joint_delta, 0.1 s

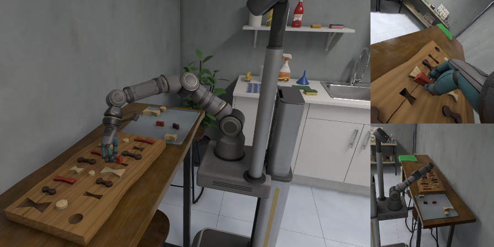R joints 3 48 62 70 -14 58 -42, 446 361 82, -9 0 -100, 4 100 0, 5, tips 12 29 104, 20 47 105, 5 48 105. Torso joints 590. Base. Camera -4 1007 580, 24 -87 -43, -96 -27 1

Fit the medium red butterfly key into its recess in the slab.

R498500499499499500501495t502514495i498492497m500495498 B498531499
